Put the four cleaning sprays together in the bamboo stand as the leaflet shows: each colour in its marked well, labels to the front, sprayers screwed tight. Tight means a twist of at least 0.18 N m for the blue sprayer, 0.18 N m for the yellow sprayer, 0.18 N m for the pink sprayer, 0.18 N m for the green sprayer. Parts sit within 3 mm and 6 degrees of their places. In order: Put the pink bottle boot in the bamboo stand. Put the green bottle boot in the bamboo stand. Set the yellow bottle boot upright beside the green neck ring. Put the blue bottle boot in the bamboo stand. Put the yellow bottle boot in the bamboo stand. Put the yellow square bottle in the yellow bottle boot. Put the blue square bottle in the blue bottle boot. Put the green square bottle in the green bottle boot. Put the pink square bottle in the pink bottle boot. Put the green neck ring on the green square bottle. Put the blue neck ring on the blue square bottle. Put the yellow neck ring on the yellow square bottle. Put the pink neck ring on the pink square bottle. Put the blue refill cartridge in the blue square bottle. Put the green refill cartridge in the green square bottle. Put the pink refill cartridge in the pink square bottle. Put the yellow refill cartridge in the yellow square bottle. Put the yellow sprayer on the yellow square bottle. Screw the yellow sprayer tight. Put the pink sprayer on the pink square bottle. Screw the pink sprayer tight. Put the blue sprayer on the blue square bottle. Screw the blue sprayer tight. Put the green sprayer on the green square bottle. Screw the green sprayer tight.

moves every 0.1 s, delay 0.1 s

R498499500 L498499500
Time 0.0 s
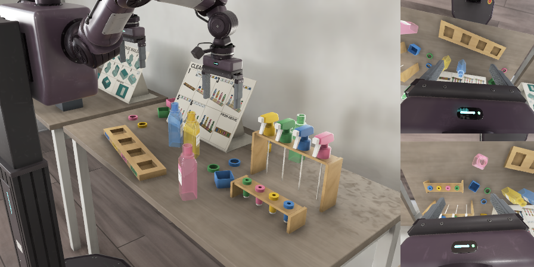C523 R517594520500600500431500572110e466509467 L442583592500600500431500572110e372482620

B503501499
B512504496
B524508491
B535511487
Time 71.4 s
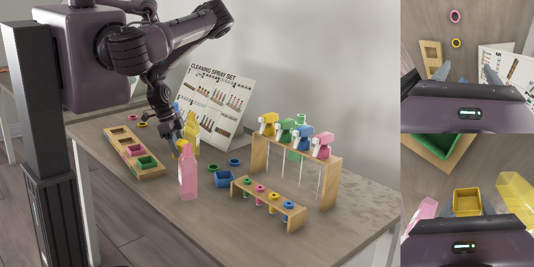C523 R485654561530595492529499596058e512539545 L449616670500600500588500548080e378532655

R499499499504505512500
R499499500504505512500
R500499500504506512500
R500500500506506513500
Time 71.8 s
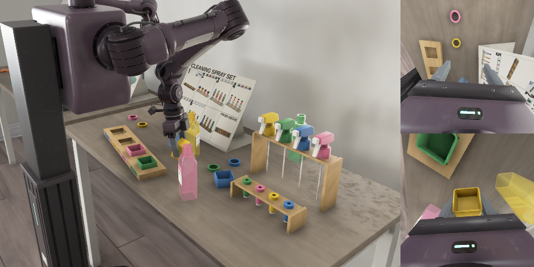C523 R484654562512599496537499593058e522538531 L448616670500600500588500548080e378532655

R499501500507506513500e520511456
R499501500508506513500e517518454
R500501501508507513500
R500500501508507514500e508519456
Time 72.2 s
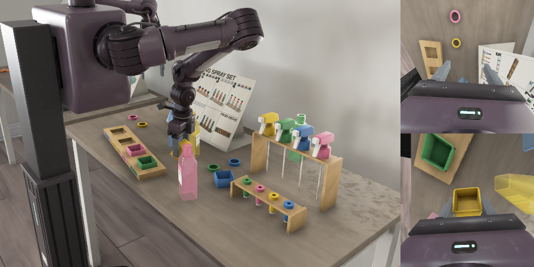C523 R484655562489599507547499588058e531544508 L449616670500600500588500548080e378532655

R500500501508506514500e505522456
R500500501508507513500
R500499502508507513500
R500500502508506512500
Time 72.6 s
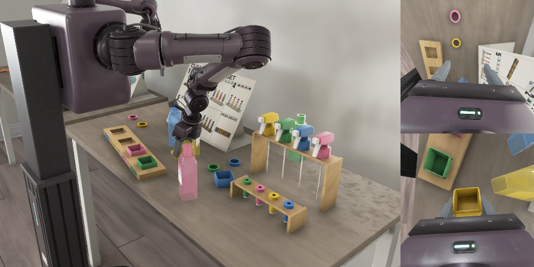C523 R484655563470593521557499582058e533551490 L449616670500600500588500548080e378532655

R501501502510506512500
R501501502511507511500
R501501501510507511500
R501501501510507512500
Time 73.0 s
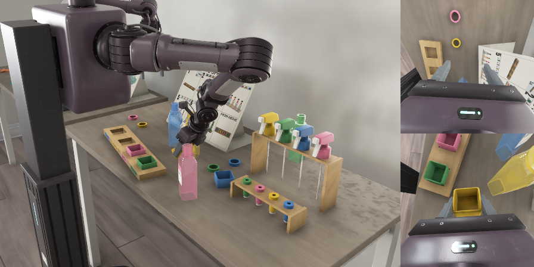C523 R485655565459584535564499577058e531555480 L449616670500600500588500548080e378532655

R502501502511507512500
R502500502510506511500
R502501502510506510500
R503504501509506509500
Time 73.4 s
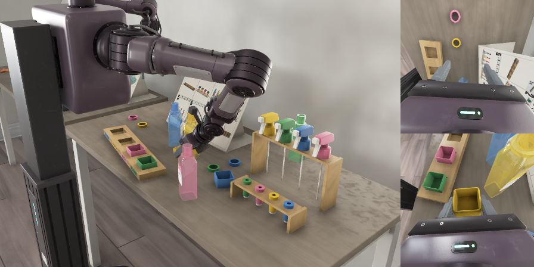C523 R486656566449569552571500570058e528560470 L449616670500600500588500548080e378532655

R504507501508505508500
R504507501508505506500
R504507501508504505500
R503504500505503504500
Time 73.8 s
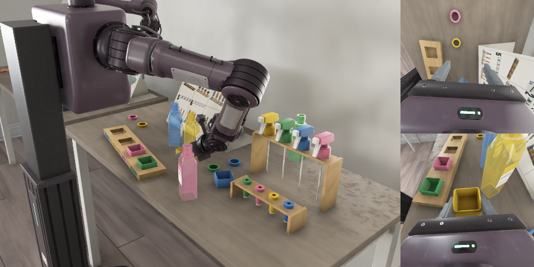C523 R488659567447553566577500563058e526566467 L449616670500600500588500548080e378531655

R500501499
R499500499500500500500
hold
hold
hold
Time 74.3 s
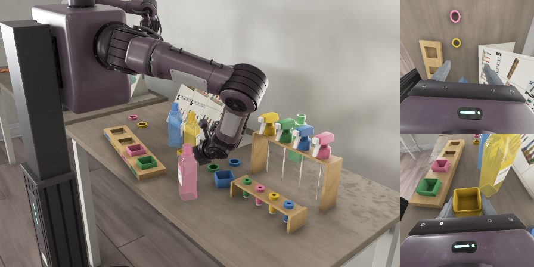C523 R488660567446550568578500562058e526567467 L449616670500600500588500548080e378531655

R499499500
R499499501
hold
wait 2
R499506499
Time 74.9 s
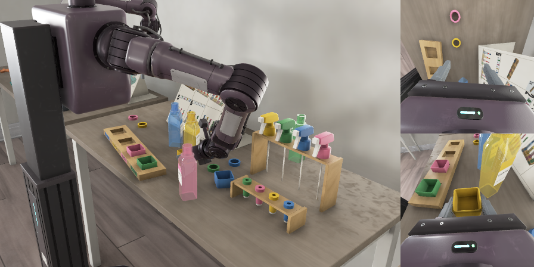C523 R488660567446550568578500562058e526567467 L449616670500600500588500548080e378531655

R499514499
R499517499
R500515499
R500511498
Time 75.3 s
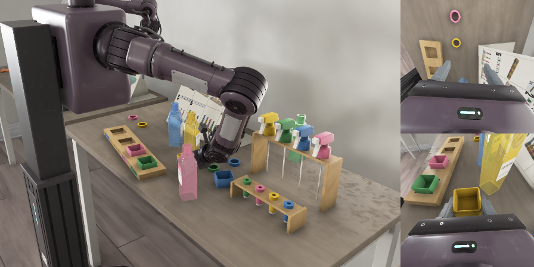C523 R488666567446550568578500562058e526571471 L449616670500600500588500548080e378531655

R500506499
R499503499
hold
hold
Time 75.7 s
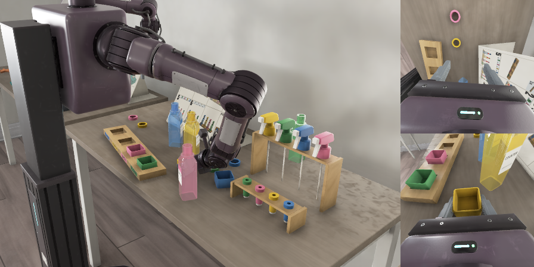C523 R488669567446550568578500562058e526572471 L449616670500600500588500548080e378531655

hold
R499499499501500500527
hold
R500499499500500500500
hold
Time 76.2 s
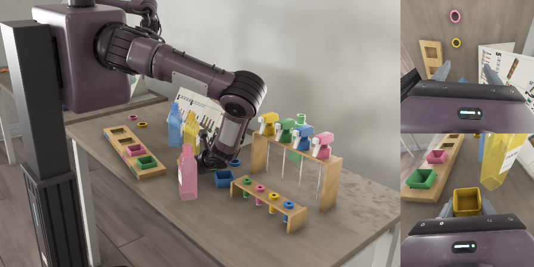C523 R488669567446550568578500562058e526572471 L449616670500600500588500548080e378531655

hold
hold
hold
hold
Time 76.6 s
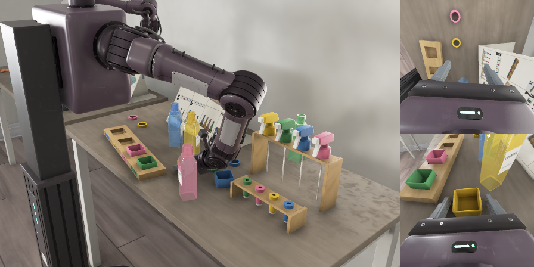C523 R488669567446550568578500562085e526572471 L449616670500600500588500548080e378531655

R504493493
R514482481
R521475473
R522473471
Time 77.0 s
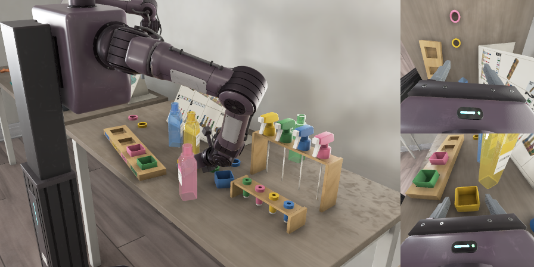C523 R492663562446550568578500562085e525569467 L449616670500600500588500548080e378531655

R517479477497499498500e489485474
R508490489492499494500e495490488
R502497497488500491500
R501499499487500489500
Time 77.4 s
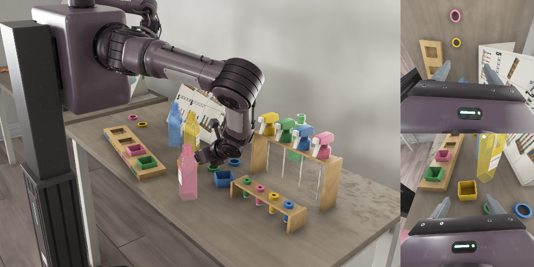C523 R499656554450559563578500562085e521561456 L449616669500600500588500548080e378532655

R501499497487499489500
R501498497486500490500
R501498497486500490500
R501498497487499489500
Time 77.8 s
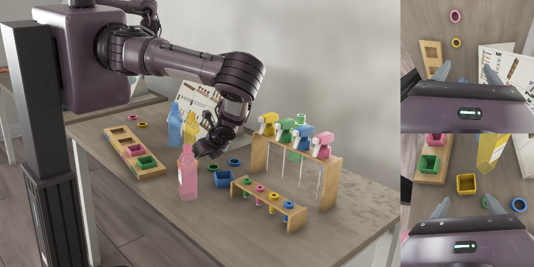C523 R499656553461578549578500562085e522558457 L449616670500600500588500548080e378532655

R501497497487500489500
R502497496487500490500
R502497496486500490500
R501497496486500489500
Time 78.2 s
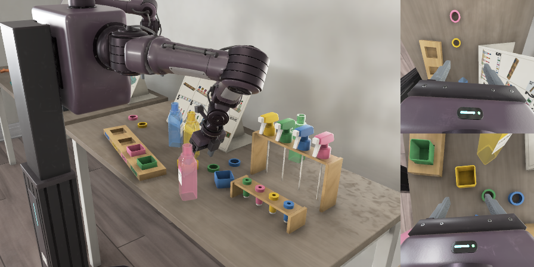C523 R501655551476593529578500562085e527555466 L449616670500600500588500548080e378532655

R502497496487500489500
R502497496487500490500e512490539
R502496496486500490500
R502496496486500489500
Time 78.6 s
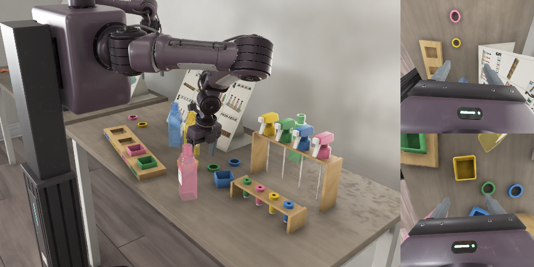C523 R502654550492599509578501562085e532551482 L449616670500600500588500548080e378532655

R501496497490500492500
R500498498496500496500
hold
hold
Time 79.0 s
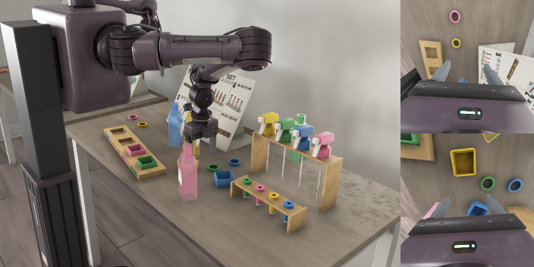C523 R502653550500600501578500562085e533550491 L448616670500600500588500548080e378532655

hold
hold
R510503494500508500496
R521506487499517500500
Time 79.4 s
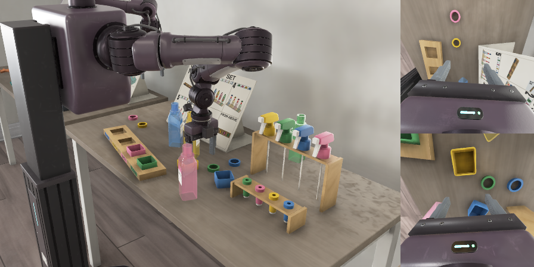C523 R503653549500600501579500561085e533550491 L449616670500600500588500548080e378532655

R530509482500523500500
R534511479500526500506
R530510481500523500500
R522507486500517500500
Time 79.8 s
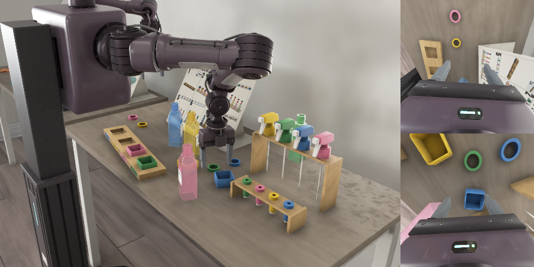C523 R516657541500600500596500529081e531552480 L449616670500600500588500548080e378532655

R513503492500511500500
R506501496500506500500
hold
hold
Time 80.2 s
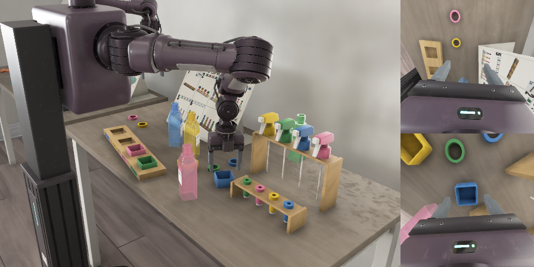C523 R522659538499600500599501515081e530553475 L449616670500600500588500548080e378532655

hold
R499506499500501499500
R500513498500502499500
R500515498
R500514498
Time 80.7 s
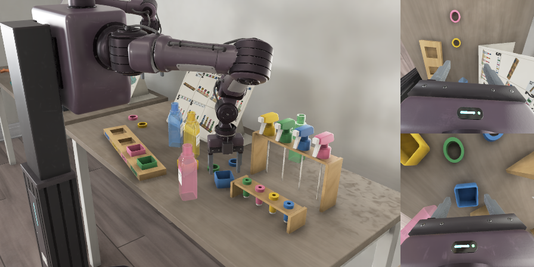C523 R522663538500600500599500513081e530555476 L449616670500600500588500548080e378532655

R499510499
R499505499
R499502499501501500500
hold
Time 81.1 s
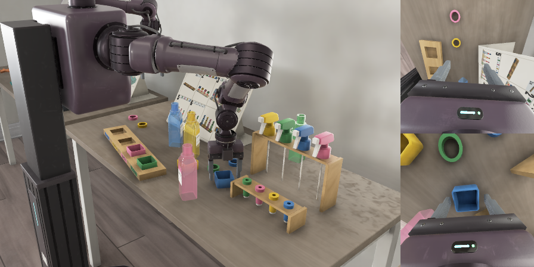C523 R522667538500600500599500513081e531556476 L449616670500600500588500548080e378532655

hold
R500499500
hold
hold
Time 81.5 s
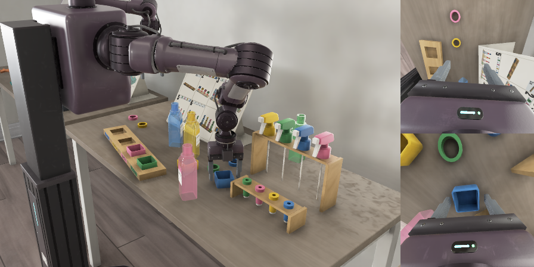C523 R522667538500600500599500512081e530556476 L449616670500600500588500548080e378532655

R499499499500500499473
hold
hold
hold
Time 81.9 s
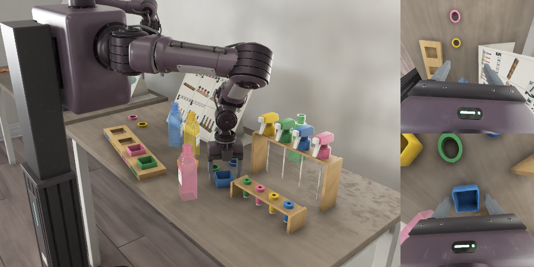C523 R522667538501600500599499512069e530556476 L449616670500600500588500548080e378532655

hold
hold
R500498499
R500489499500500500495e500494501
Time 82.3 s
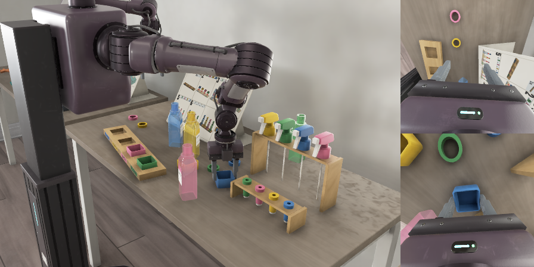C523 R522667538501600500599499512057e530556476 L449616670500600500588500548080e378532655

R499478499e500487498
R499469499e500486494
R499465499
R499468499
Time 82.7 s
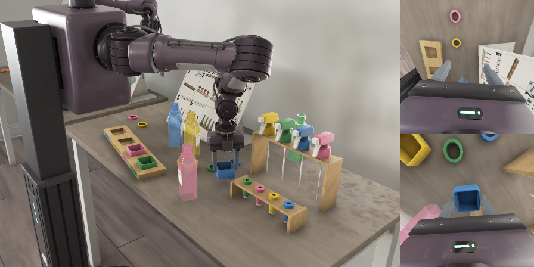C523 R522654538501600501599499512057e530550473 L449616670500600500588500548080e378532655

R500476499
R500487500
R499496499
R499499499
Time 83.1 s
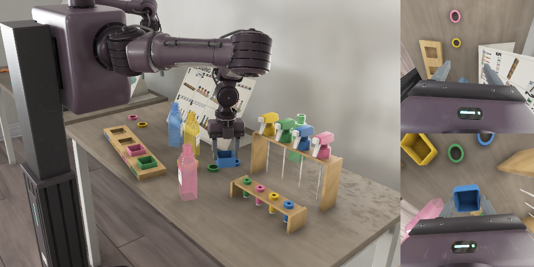C523 R522648538501600500599499512057e529548471 L449616670500600500588500548080e378532655

hold
hold
B497506500
B493516500
B489528500
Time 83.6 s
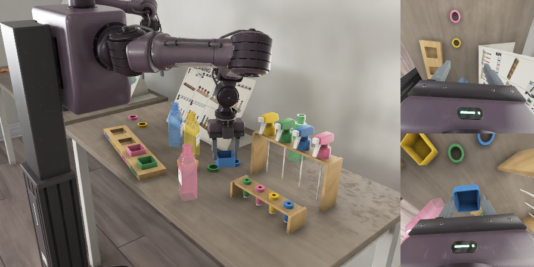C523 R521648538500600500599500512057e526548472 L448616670500600500588500548080e375532656

B486538500
B482547500
B480553500
R499499500499500500500 B478556499
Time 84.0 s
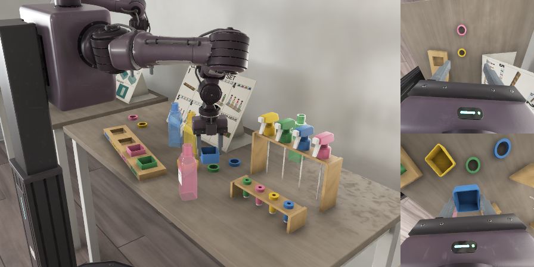C523 R503648549501600500599499512057e508548484 L430616681500600500588500548080e356532667

B478557499
B478556500
R500500499 B480552500
B482546500
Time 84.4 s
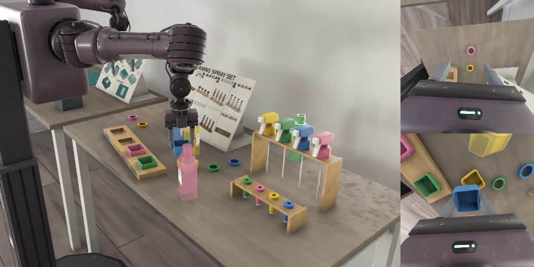C523 R483647561501600499599499512057e490548494 L410616693500600500588500548080e339532677

B485538500
B489529500
B493519500
hold
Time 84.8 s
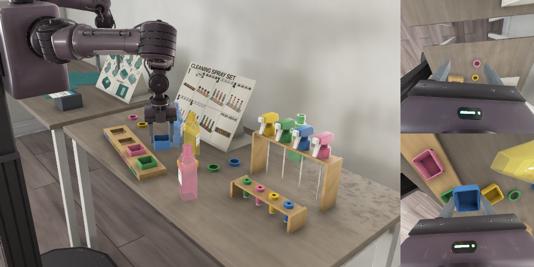C523 R466647571501600499599499512057e474548504 L393616703500600500588500548080e323532687

hold
hold
hold
hold
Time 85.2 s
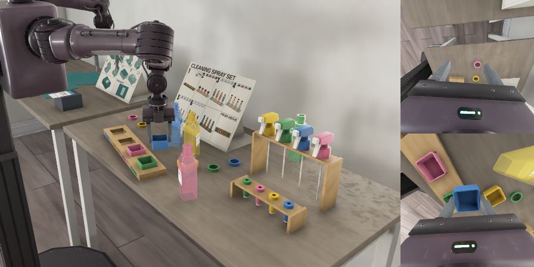C523 R466648571500600499599500512057e472548505 L393616703500600500588500547080e321532688

hold
hold
hold
hold
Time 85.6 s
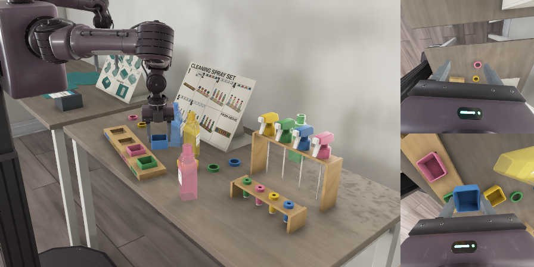C523 R465648571501600499599499512057e472548505 L391616703500600500588500548080e321532688

R491501510500498500500
R481502523500496500500
R473503533500495500500
R469504538500494500500
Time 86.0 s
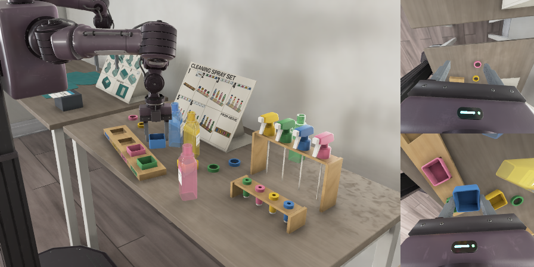C523 R461648576501600499599500515057e474548511 L392616703500600500588500548080e321532688

R468504540501494500500
R468503540501493500500e500502553
R468503539501493500500
R468504539500494500500
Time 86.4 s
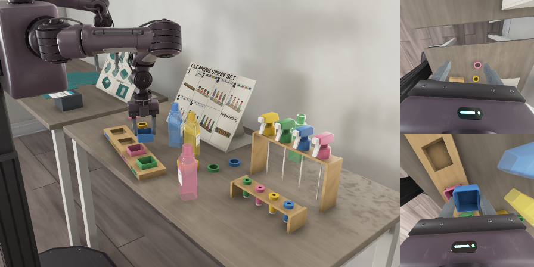C523 R447650594501600499597500525057e476550534 L392616703500600500588500548080e321532688

R468504539500494500500
R468504539501493500500
R469506539501493500500
R469508539501494501500
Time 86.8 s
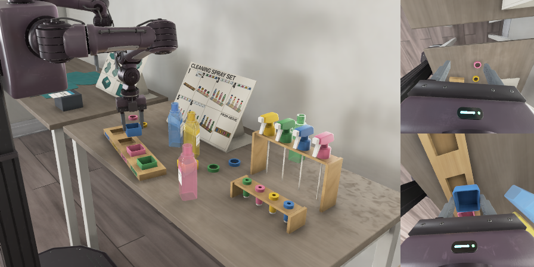C523 R433652612501600499594499534057e470553557 L392616703500600500588500548080e321532688

R469509538501494501500
R470510536501494500500
R475508531501495500500
R481506522501496500500
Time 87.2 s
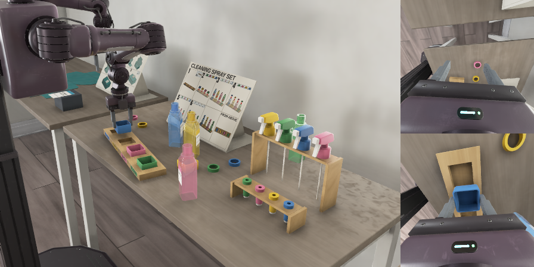C523 R419657630500600500590500543057e459558575 L392616703500600500588500548080e321532688

R489503512
R495501505500499500500
R498500501500499500500
hold
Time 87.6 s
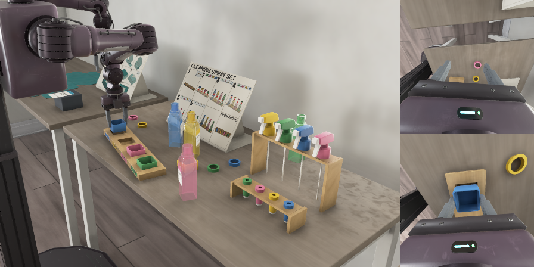C523 R413659637500600500588500547057e452560582 L392616703500600500588500548080e321532688

hold
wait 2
R501499498
hold
R501499498
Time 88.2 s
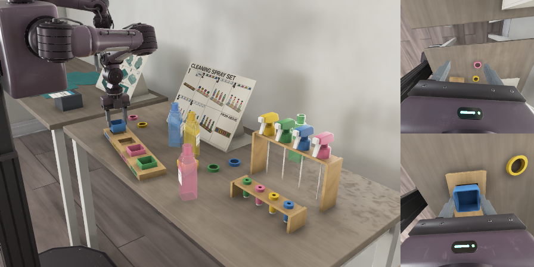C523 R413659637500600500588500547057e452560582 L392616703500600500588500548080e321532688

hold
hold
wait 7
R499501498
R499503498500501500500
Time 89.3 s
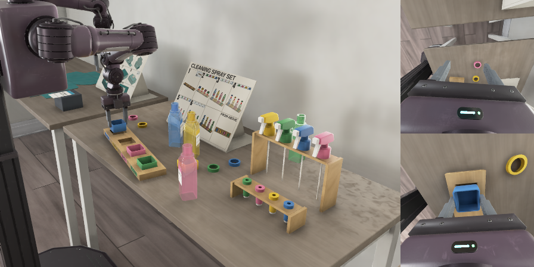C523 R413659637500600500588500547057e452560582 L392616703500600500588500548080e321532688

R500505499
R500507499
R500508498
R500508499
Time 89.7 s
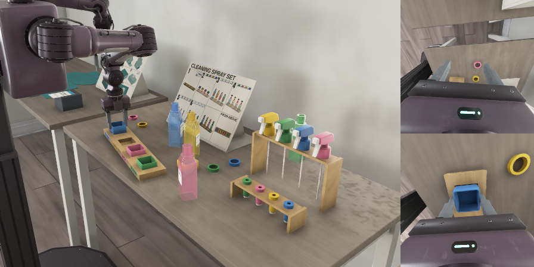C523 R413662637500600500589500546057e452562582 L392616703500600500588500548080e321532688

R500506499
R500504498
hold
R500500499
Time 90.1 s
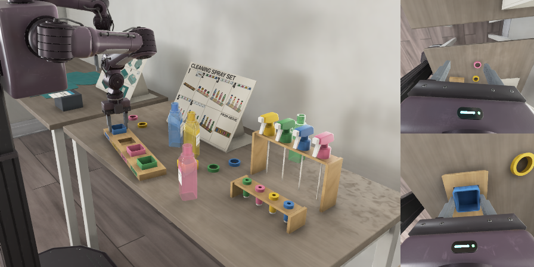C523 R413665637500600500589500546057e451563582 L392616703500600500588500548080e321532688

hold
hold
R499500498500500500523
hold
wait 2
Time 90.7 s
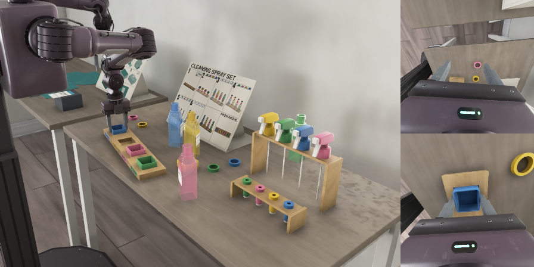C523 R413665637500600500589500546057e451563582 L392616703500600500588500548080e321532688

hold
R500499499
R500496499
R500484499
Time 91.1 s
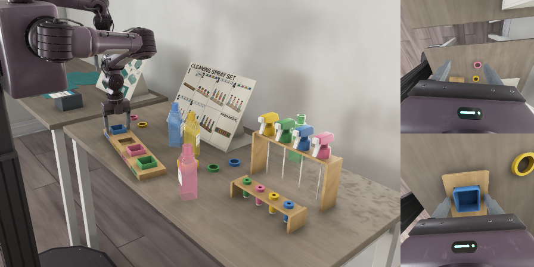C523 R413665637500600500589500546080e451563582 L392616703500600500588500548080e321532688

R502473497500501500500
R511472487500506500500
R521476476500511500500
R527484469500515500500e526489469
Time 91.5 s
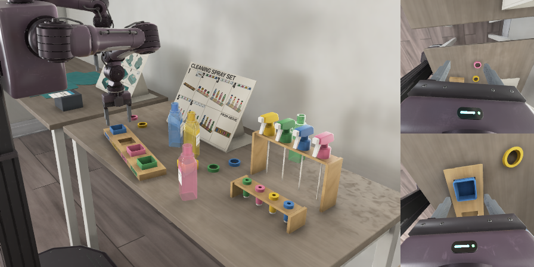C523 R417654633500600500591500540080e455558579 L391616703500600500588500548080e321532688

R530493464500517500500
R530498462500518500500
R529500461500518500500
R528500461500517500500
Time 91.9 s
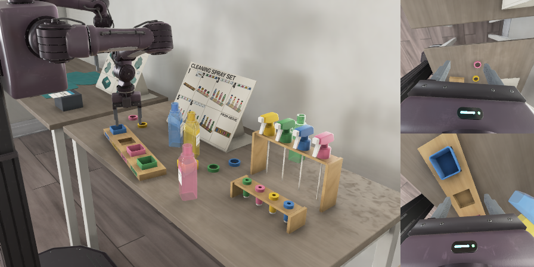C523 R430651618500600501599500515080e467555563 L392616703500600500588500548080e321532688

R528500460500517500500
R528500460499518500500
R528500461499518500500
R529500462500517500500
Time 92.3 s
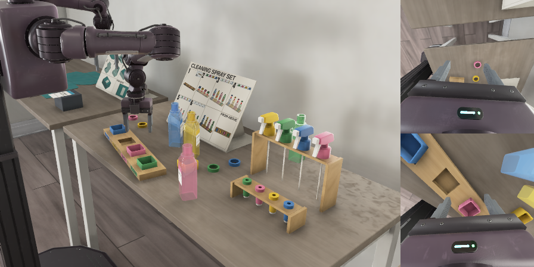C523 R444652599500600500599500484080e475555538 L392616703500600500588500548080e321532688

R530499462500517500500e502496455
R531499463500518500500e499496455
R533500464500518500500e496497457
R534500466500517500500e494496461
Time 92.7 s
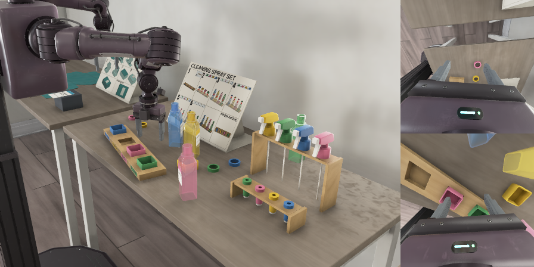C523 R459652582500600500591500458080e475554516 L392616703500600500588500548080e321532688

R536500469500517500500
R538500471499518500500
R539500473499518499500
R541504477500517499500
